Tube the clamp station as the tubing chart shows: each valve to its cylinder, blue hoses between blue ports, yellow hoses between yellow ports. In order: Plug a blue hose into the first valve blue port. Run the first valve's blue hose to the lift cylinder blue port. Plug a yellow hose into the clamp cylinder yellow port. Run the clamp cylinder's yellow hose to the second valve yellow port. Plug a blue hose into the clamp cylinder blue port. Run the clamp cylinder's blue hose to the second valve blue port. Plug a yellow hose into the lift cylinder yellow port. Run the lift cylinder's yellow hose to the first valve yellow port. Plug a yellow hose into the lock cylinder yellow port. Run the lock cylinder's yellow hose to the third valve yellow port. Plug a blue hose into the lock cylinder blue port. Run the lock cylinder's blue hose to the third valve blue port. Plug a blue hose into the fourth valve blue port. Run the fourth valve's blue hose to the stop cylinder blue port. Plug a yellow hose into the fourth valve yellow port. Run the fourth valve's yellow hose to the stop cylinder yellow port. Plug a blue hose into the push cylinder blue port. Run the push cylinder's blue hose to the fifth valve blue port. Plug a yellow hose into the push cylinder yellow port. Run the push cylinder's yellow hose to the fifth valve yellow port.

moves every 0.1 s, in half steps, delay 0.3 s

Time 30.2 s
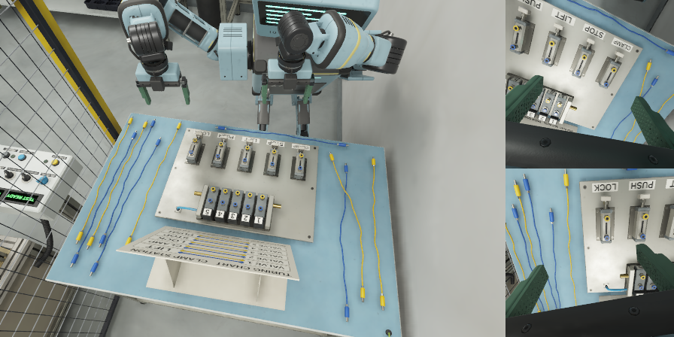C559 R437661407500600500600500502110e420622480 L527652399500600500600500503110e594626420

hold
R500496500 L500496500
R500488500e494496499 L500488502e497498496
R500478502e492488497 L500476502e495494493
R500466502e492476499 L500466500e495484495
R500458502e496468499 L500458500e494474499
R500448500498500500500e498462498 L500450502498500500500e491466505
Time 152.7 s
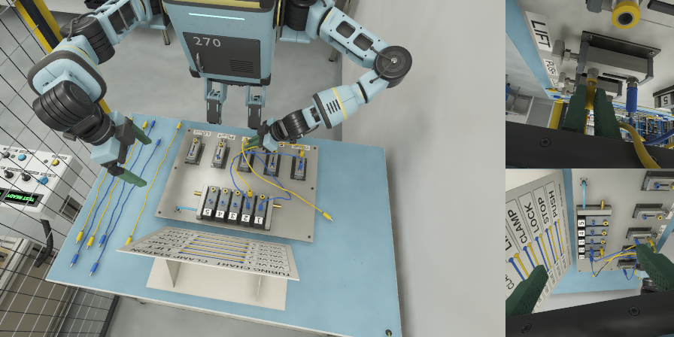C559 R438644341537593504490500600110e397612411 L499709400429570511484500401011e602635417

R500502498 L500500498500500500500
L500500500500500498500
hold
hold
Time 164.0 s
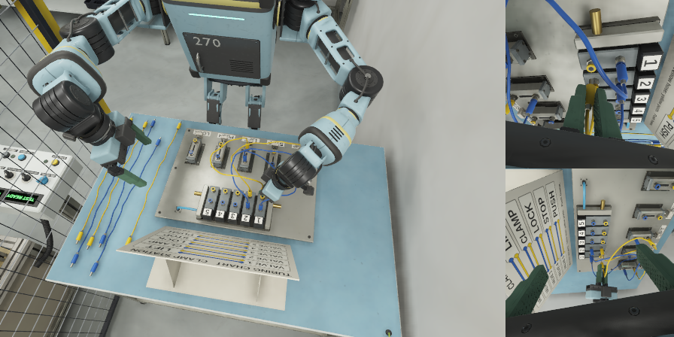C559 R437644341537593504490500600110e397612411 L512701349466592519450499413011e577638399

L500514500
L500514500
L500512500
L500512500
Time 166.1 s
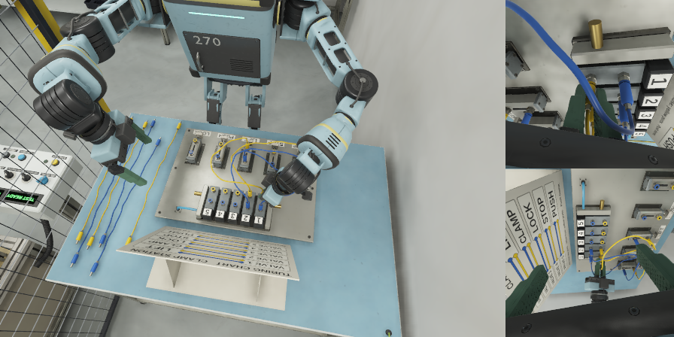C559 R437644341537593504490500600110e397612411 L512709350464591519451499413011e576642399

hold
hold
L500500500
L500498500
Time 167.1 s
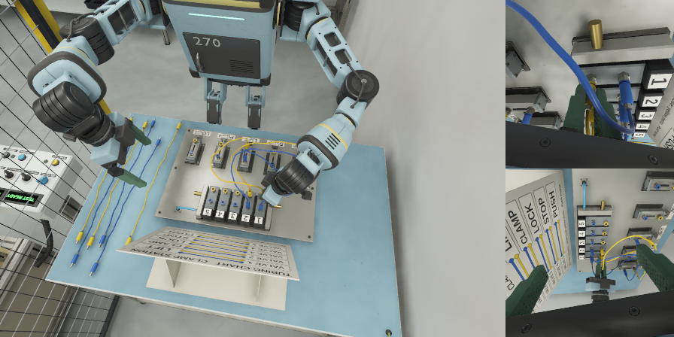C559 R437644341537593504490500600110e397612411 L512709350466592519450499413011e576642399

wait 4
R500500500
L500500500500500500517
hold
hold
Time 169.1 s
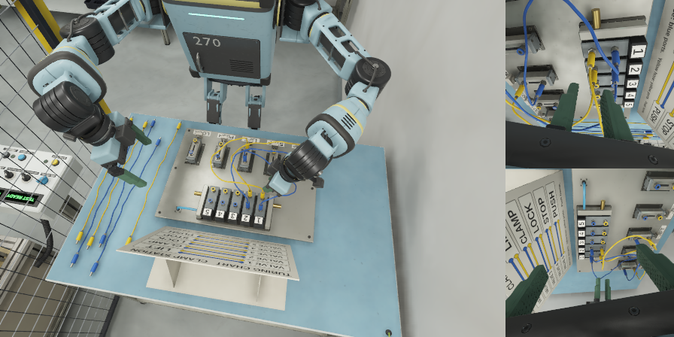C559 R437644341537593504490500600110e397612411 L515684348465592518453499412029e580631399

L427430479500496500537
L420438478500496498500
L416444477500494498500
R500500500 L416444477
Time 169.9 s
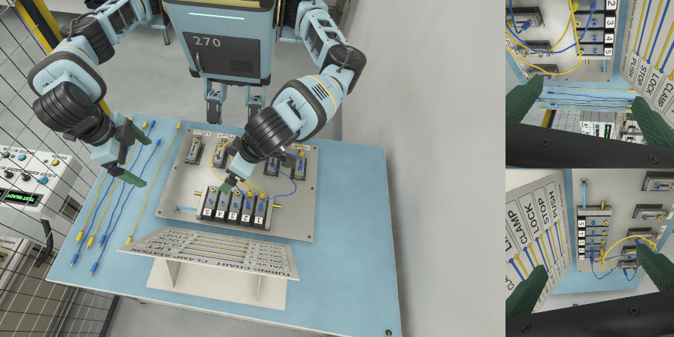C559 R437644341537593504490500600110e397612411 L489652339466593516459500409110e554615391

L483488494
hold
hold
hold
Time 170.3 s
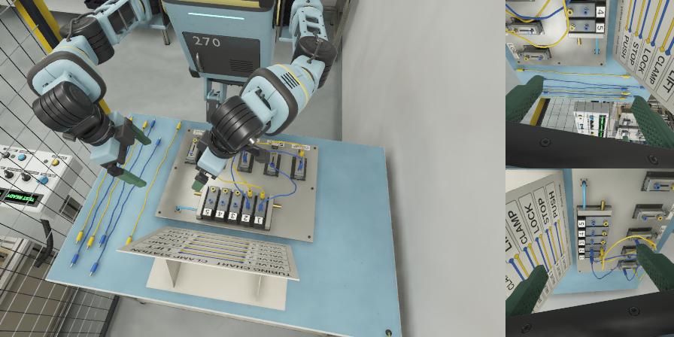C559 R437644341537593504490500600110e397612411 L476644336465593514461500408110e536610390

hold
B500503500
B500507500
B500512500
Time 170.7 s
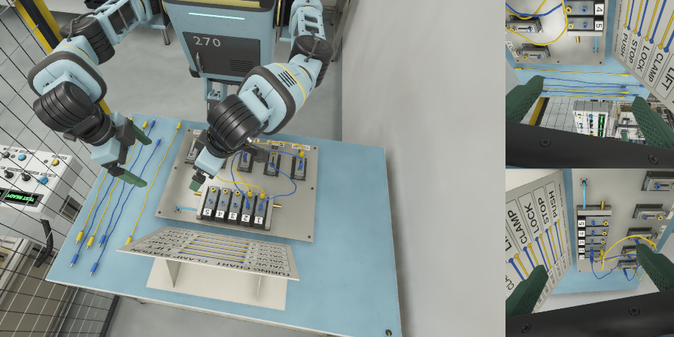C559 R437644341537593504490500600110e397612411 L475643335465593514461499408110e535610391

B500516500
B500521500
B500525499
B500528499
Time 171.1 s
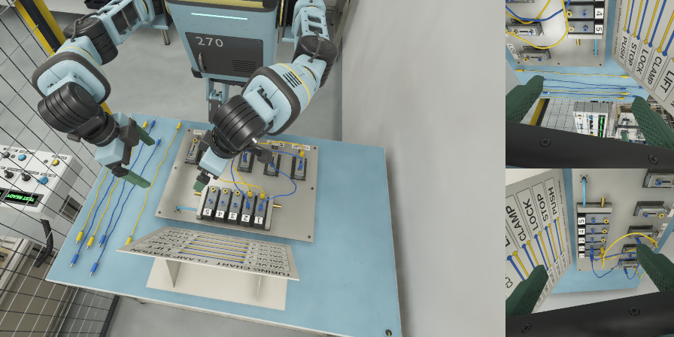C559 R441644340537593504490500600110e400612410 L479643335465593514461499408110e538610390

B500531500
L500500500 B500534500
B500536499
B500537499
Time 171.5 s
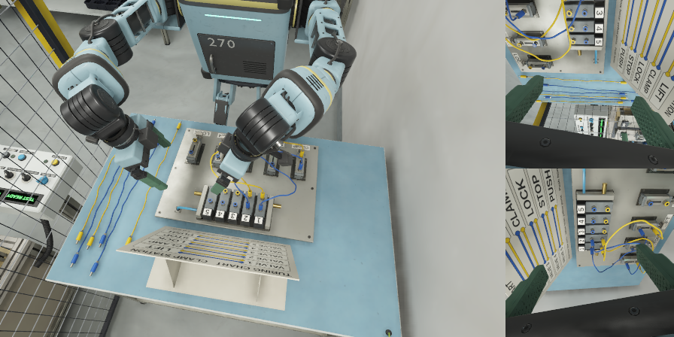C559 R451644339537593504491500600110e410612409 L489643333465593514461499408110e548610389

B500537500
B500538500
B500537499
B501536499
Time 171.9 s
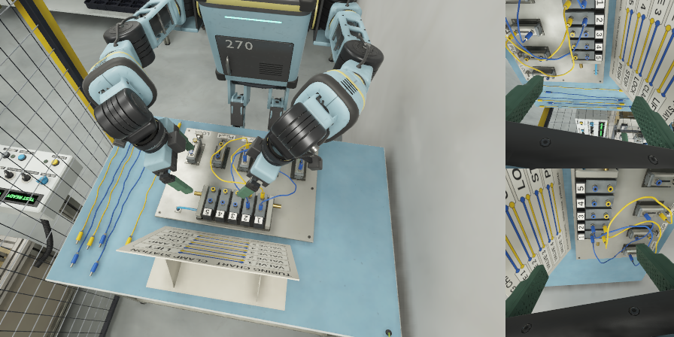C559 R467644336537593504491500600110e424612407 L505643331465593514461499408110e563610386

B501535500
B500533500
B500530500
B500527499
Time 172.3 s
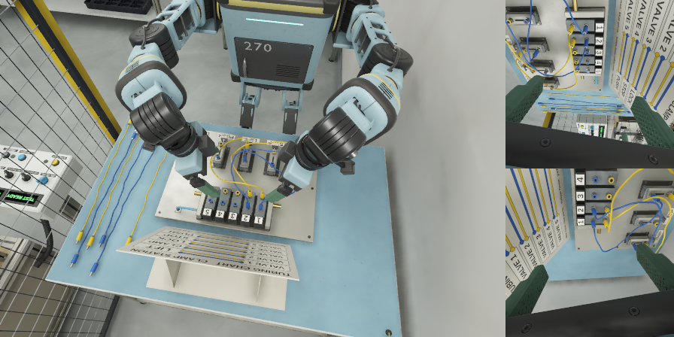C559 R482644334537593504491500600110e440612404 L520643329465593514461499408110e578610384

B500523499
B500519500
B500514500
B500510500
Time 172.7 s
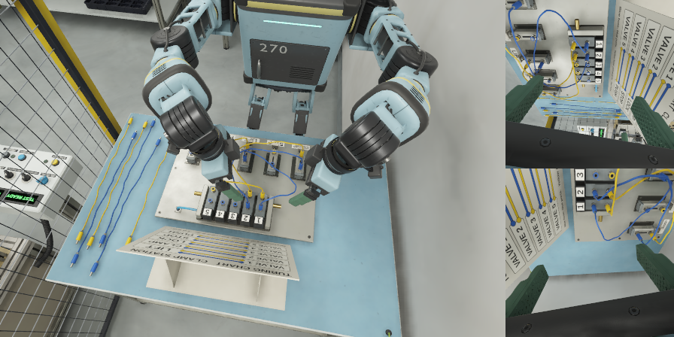C559 R495644332537593503491500600110e453612402 L532643327465593514461499408110e591610381

B500505500
hold
hold
R485506508500504502460
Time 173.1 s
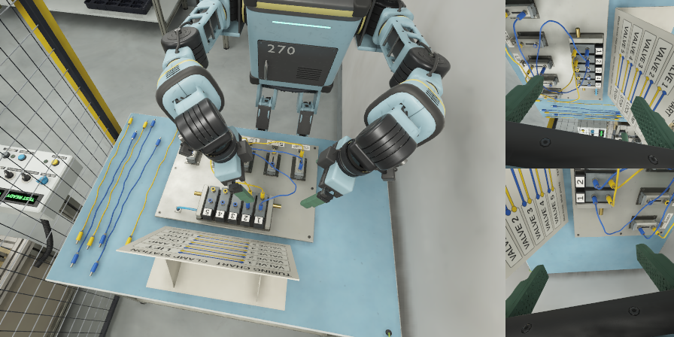C559 R500644331537593504491500600110e460612401 L538643326465593514461499408110e598610380

R470510520501508506460
R452518533499518510460
R437524543500524516460
R428528548501528520460
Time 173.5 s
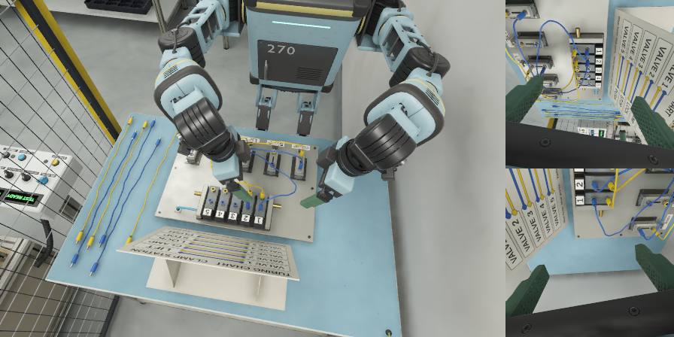C559 R498645332536593503493500600100e458612402 L538643326465593514461499408110e598610380

R428526548503530520464e423502540
R427526546505532520500e433498541
R427528546505532520500e442500538
R427528546507532519500e449502539
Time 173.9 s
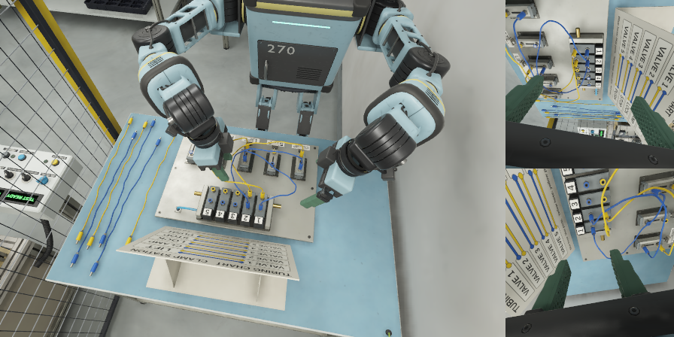C559 R485650341524597497511500599043e440616409 L538643326465593514461499408110e598610380

R425528546509532519500
R425526546509532519500
R425528546509530519500
R425528546511530519500
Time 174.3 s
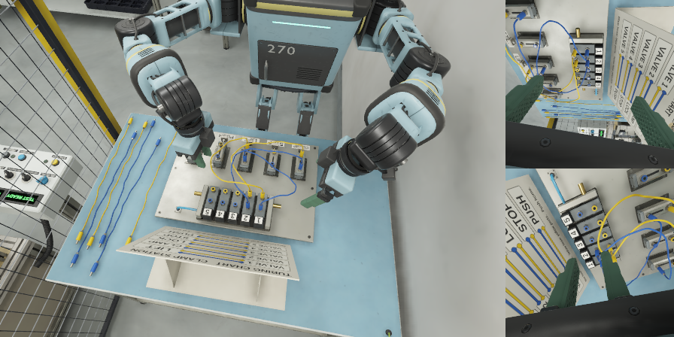C559 R469656351509600497535500594028e427616417 L538643326465593514461499408110e598610380

R425528544513532519500
R425528544514532516500e474502530
R426530548514532516500e474502532
R430530552514532516500
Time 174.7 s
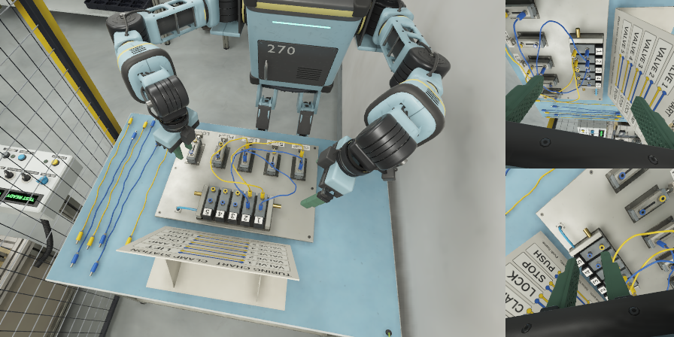C559 R453662361495600503556500583028e418617425 L538643326465593514461499408110e598610380

R437530557516532514500
R446534566516532514500
R457534572516530514500
R472532578518530512500e476506535
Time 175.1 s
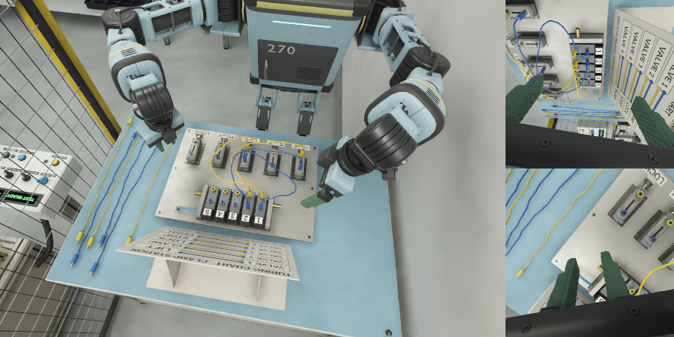C559 R438668372486598516574500567028e413618432 L538643326465593514461499408110e598609381

R485532583519532510500e480496533
R493532584519532510500e482500533
R497532585519532508500e482508535
R499536587521532505500
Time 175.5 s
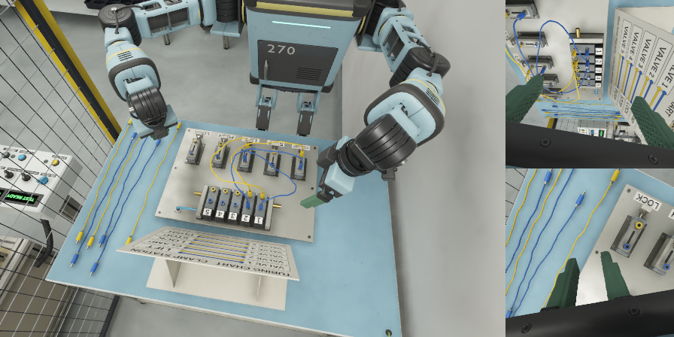C559 R430676388483593531588500548028e407621440 L538643326465593514461499408110e598610380

R497538585521532505500
R497542583521532505500
R496548579521532503500
R493558571520532501500
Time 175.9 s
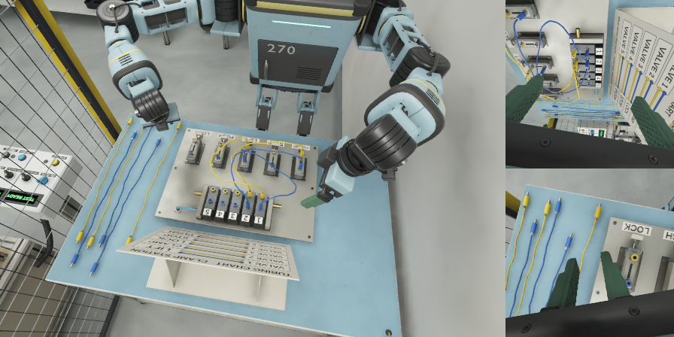C559 R429683406488587548597500526028e403622447 L538643326465593514461499408110e598609381

R490568566520532501500
R489574558518530500500
R488576548516526500500e499522508
R491564536512516498500
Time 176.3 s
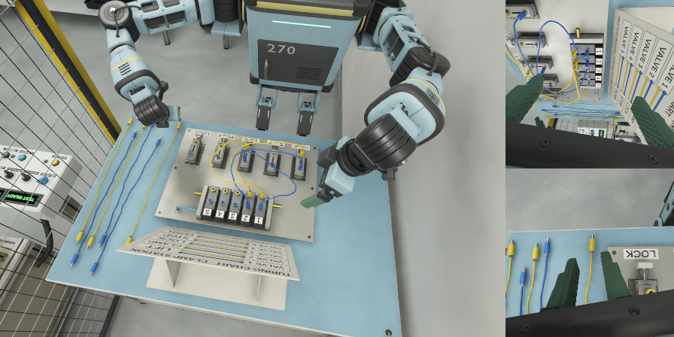C559 R428695423499578563600500502028e400628455 L538643326465593514461499408110e598609381

R493546521504508499500
R497524510
hold
R500500498500500500500
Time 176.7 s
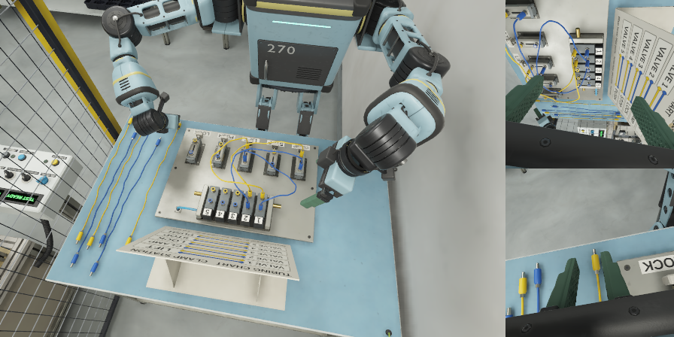C559 R426709432510571570599500486028e400633458 L538643326465593514461499408110e598609381

hold
hold
R503514508500502500500
R506528513500504500500
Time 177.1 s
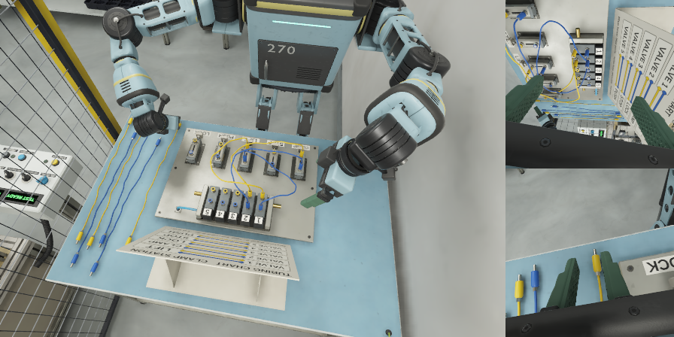C559 R426711433511571570599500485028e400634458 L538643326465593514461499408110e598609381

R506544517500504500500
R508554517500504500500
R506550513
R503538508500502500500
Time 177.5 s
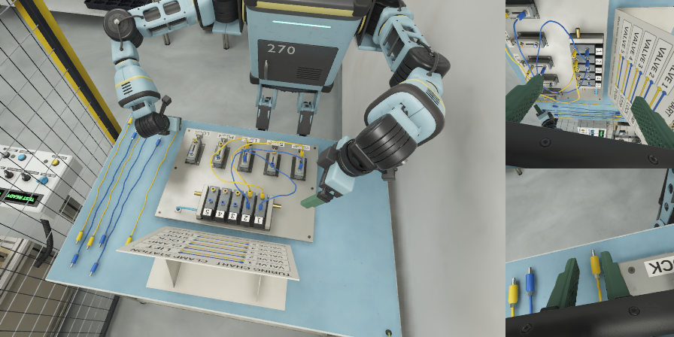C559 R426715435512571570599500483028e400635458 L538643326465593514461499408110e598609381

R500522502
R500512500
R500506500
hold
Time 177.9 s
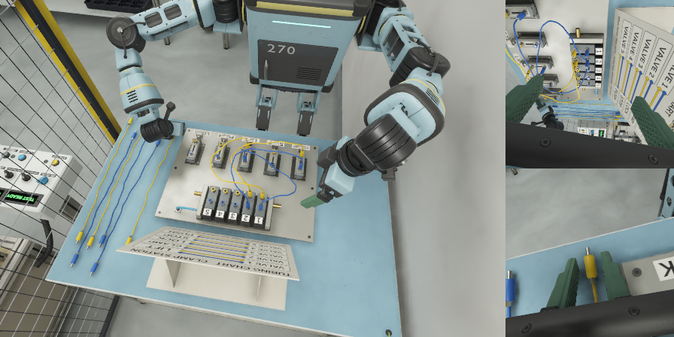C559 R428725437513570570598500481028e401639457 L538643326465593514461499408110e598609381

hold
hold
R500504500498500500472
hold
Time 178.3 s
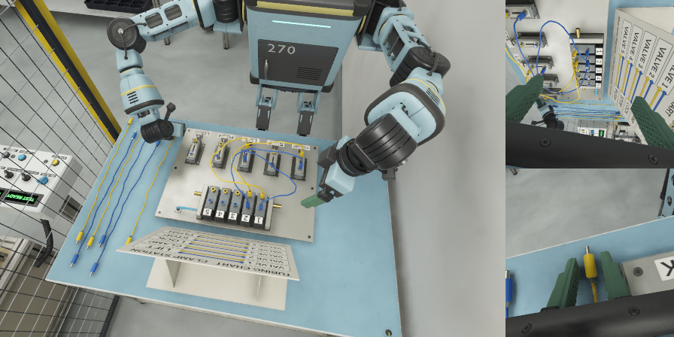C559 R428725437514570570598500481028e401639456 L538643326465593514461499408110e598609381

hold
hold
hold
hold
R496498503
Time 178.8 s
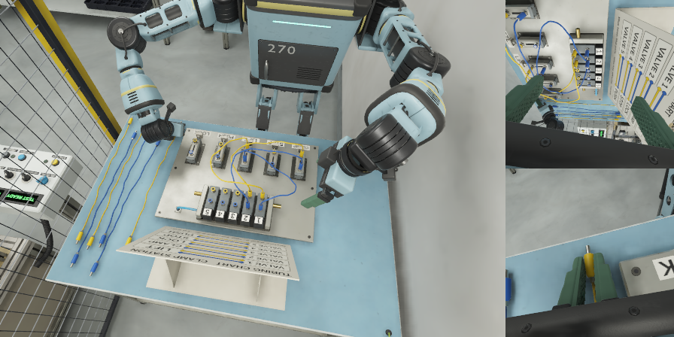C559 R428725437514571569598499481012e401639456 L538643326465593514461499408110e598610381

R496490503
R500472500498498500500
R504460497494494501500
R505456495488486502500
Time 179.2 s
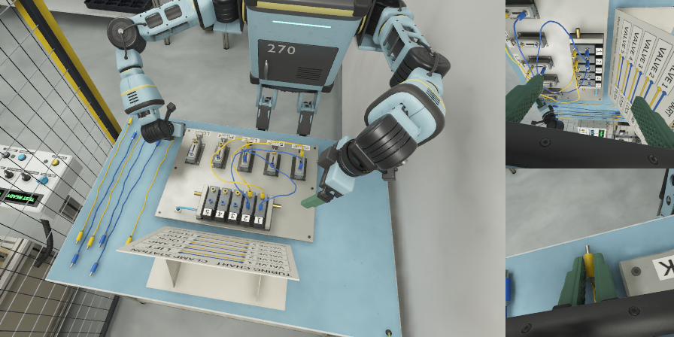C559 R428725437514571569598500481011e401639457 L538643326465593514461499408110e598610381

R507456495480480503500e489470526
R509458493476476501500
R511460491476474499500
R511462491476474499500
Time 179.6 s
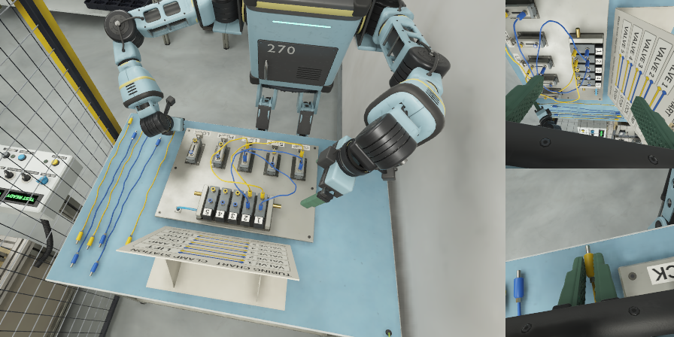C559 R428718436509574566599500486011e399636461 L538643326465593514461499408110e598609381

R513462490474474499500
R515464490475474497500
R515466488475474495500
R512466486475474493500
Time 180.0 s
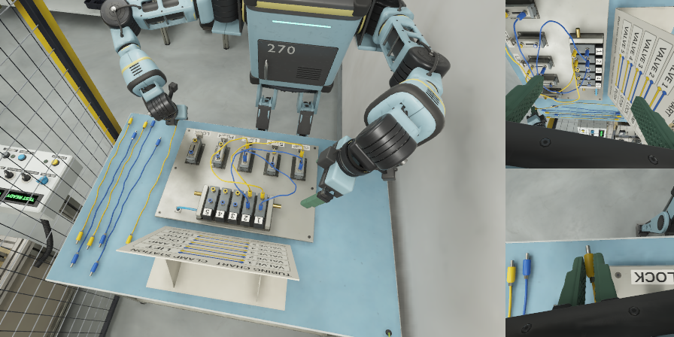C559 R430709435498585552600500505011e397630467 L538643326465593514461499408110e598609381

R512466486475474491500
R514466486477474491500
R514468486477474491500
R514468486476474489500
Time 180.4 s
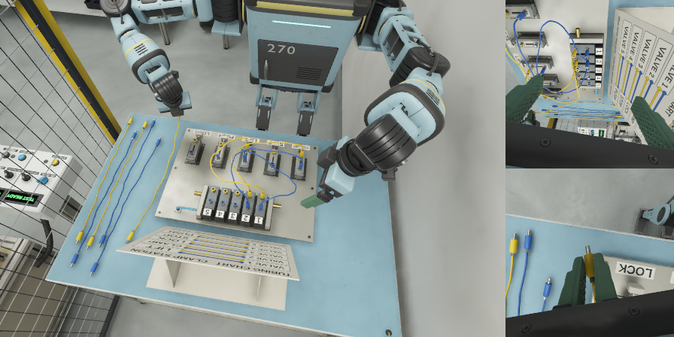C559 R433702432491594533597500525011e396628475 L538643326465593514461499408110e598609381

R514470484476474487500
R514470484476474487500
R514470484478472487500
R514472482480472484500
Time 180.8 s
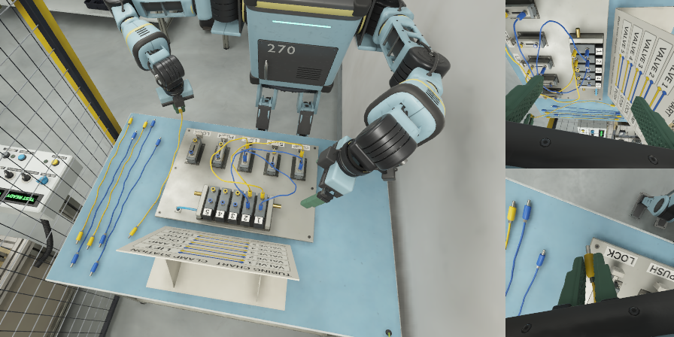C559 R436694429493599514590500543011e396626483 L538643326465593514461499408110e598609381

R516474480480474483500
R514478480480474483500
R513480478481474480500
R513482476481474480500e503506524
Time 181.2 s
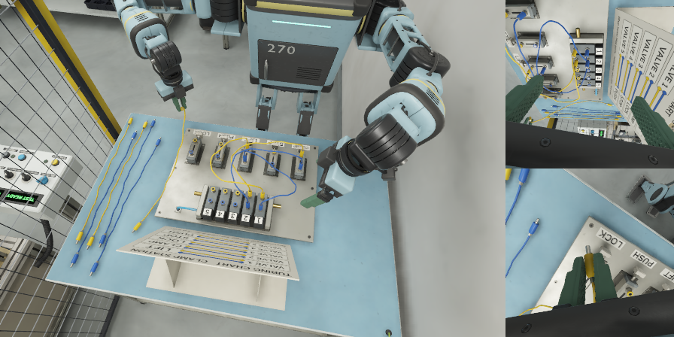C559 R439688426502600497579500561011e396625492 L538643326465593514461499408110e598609381

R513484476483474480500e502508518
R515488474483474478500
R514492472485474478500
R513500474487474478500
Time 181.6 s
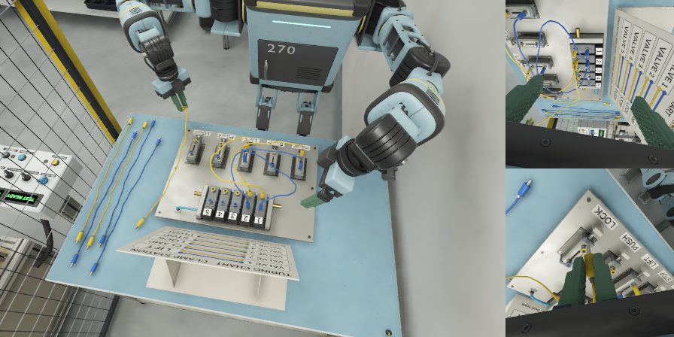C559 R442683421517597485566500575011e397625498 L538643326465593514461499408110e598610380

R513504474487474478500
R511510474489474475500
R511516476491474475500
R507522479491474475500
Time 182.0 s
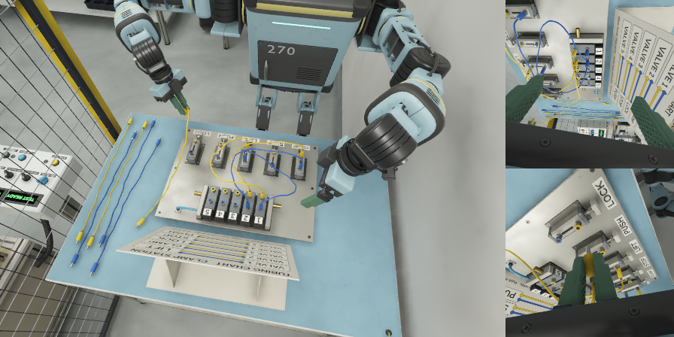C559 R445682415536591480550499587011e397626498 L538643326465593514461499408110e598610380

R506526481491474477500
R502534486493476479500
R503540490495480480500
R501546494496486486500
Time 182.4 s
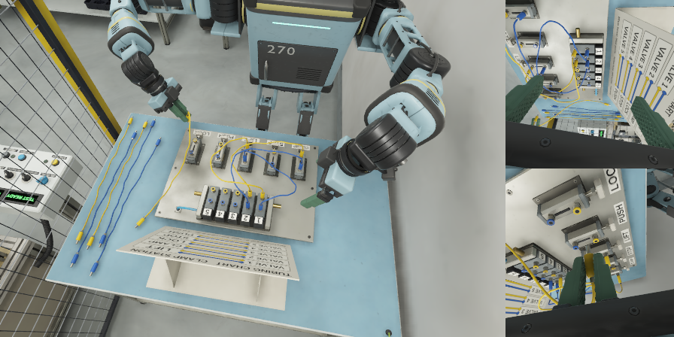C559 R447685410556581482532499595011e397626493 L538643326465593514461499408110e598610380

R500548498
R500538500500498498500
R500522500
R500510500
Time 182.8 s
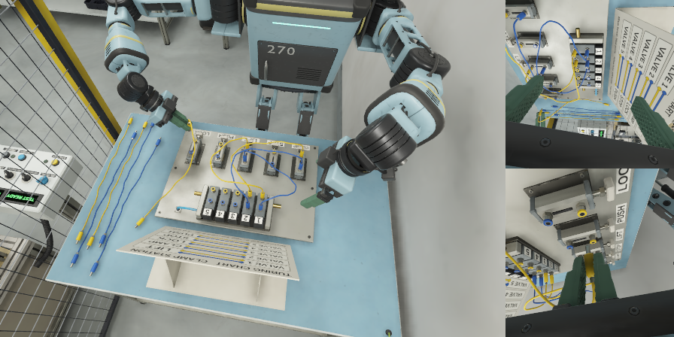C559 R448693407569572489517499599011e396628485 L538643326465593514461499408110e598610380

hold
hold
hold
R504514499
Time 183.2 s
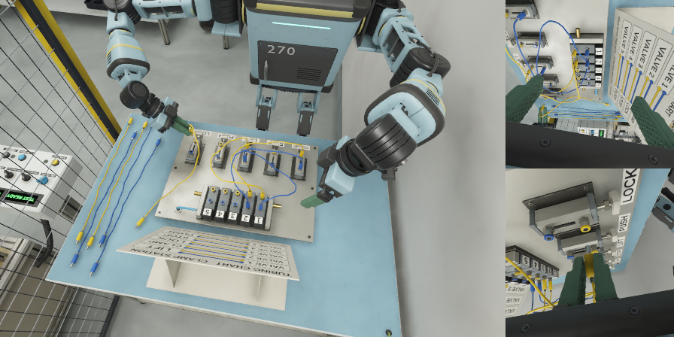C559 R448699407570571489516499599011e396629483 L538643326465593514461499408110e598610380

R506528499e500498484
R506528501
R502518500
R500518502
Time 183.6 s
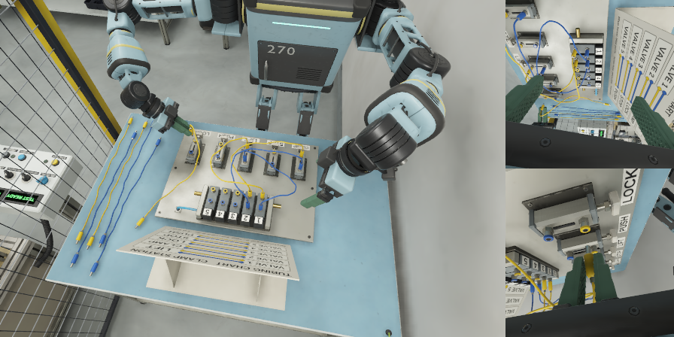C559 R448700407570571489516499599011e396629482 L538643326465593514461499408110e598610380

R500512498
R500512500
R500512500
R498508500
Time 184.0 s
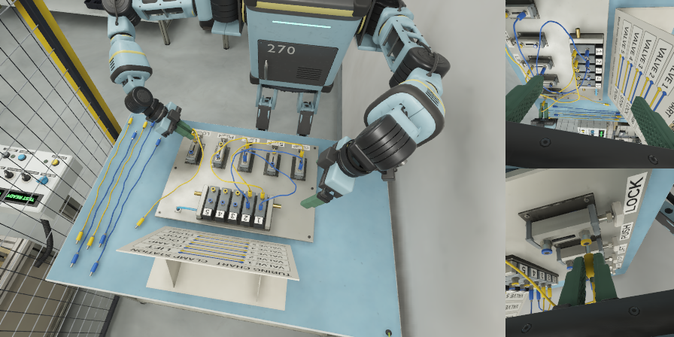C559 R449705407570571489516499599011e396629479 L538643326465593514461500408110e598610380

R498506500
hold
hold
R498508500
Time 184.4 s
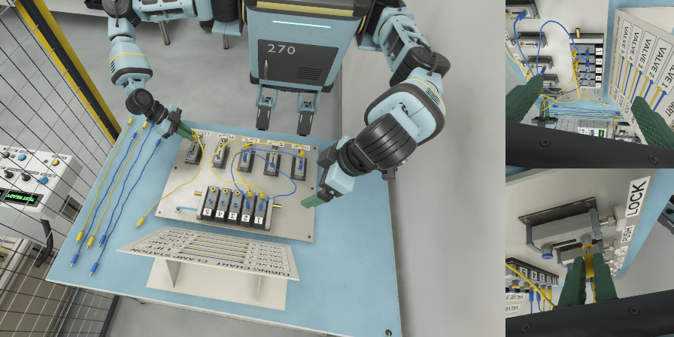C559 R449706407570570489516499599011e396629479 L538643326465593514461499408110e598609381

R498512500
R498516500
R498518500
R498520500
R498524500
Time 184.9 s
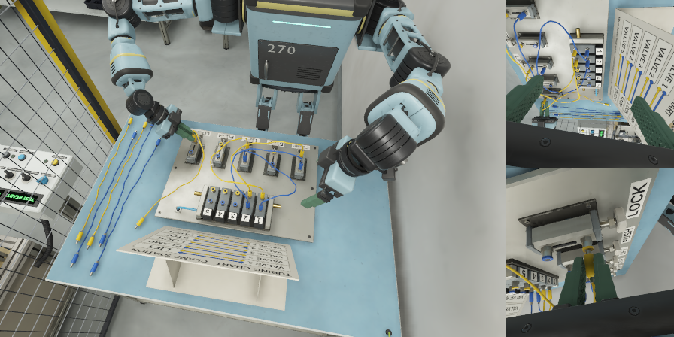C559 R449707407570570489516499599011e396629478 L538643326465593514461499408110e598610380

R498526500501500504500
R498526500
R498530500
R498502498500500502500 L497502496
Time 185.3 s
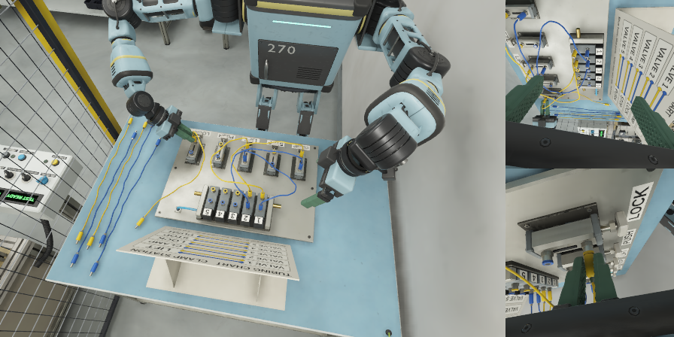C559 R449708407571570489516500599011e396630477 L538643326465593514461499408110e598610380

hold
R500502498
hold
hold
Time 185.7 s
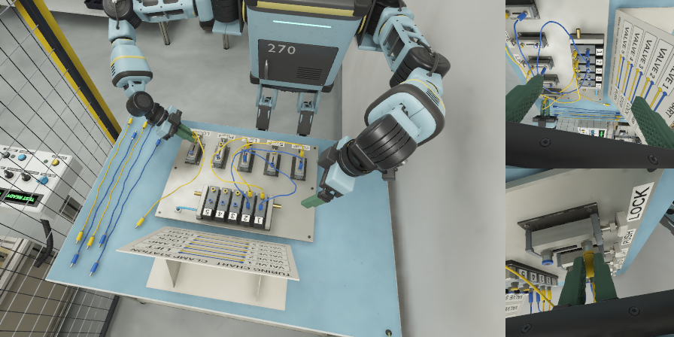C559 R449708407571569489516500599011e396630477 L538644326465593514461500408110e598610380

hold
R500500500501502504500
R500498500
R500496500500500502500
